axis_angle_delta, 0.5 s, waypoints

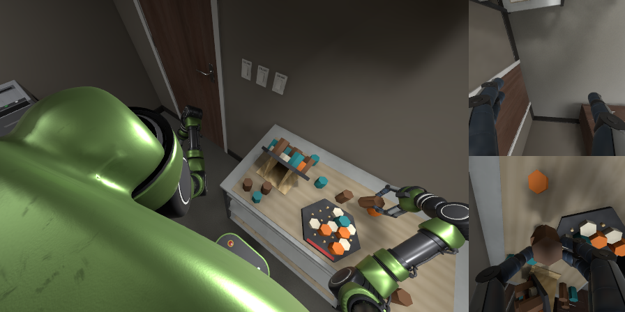R 618 -301 192, 8 24 -97, -93 -33 -16, 38, tips 0 -27 144, 12 28 146, -12 28 147. L 389 621 87, 15 19 -97, -98 18 -11, 126, tips 0 75 145, 12 -74 147, -12 -74 147. Base. Camera 89 44 849, 42 34 -84, 62 -78 0

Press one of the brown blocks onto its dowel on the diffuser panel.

right position: -6.5 2.3 -0.2; rotation: -0.83 0.20 0.52 16.2; gripper: 2.3; thumb: 0.0 2.7 -1.0; index: 0.0 -2.3 -0.7; middle: 0.0 -2.4 -0.8
left position: 0.0 0.0 0.0; rotation: 0.79 -0.62 -0.04 0.1
base: 0.0 0.0 0.0
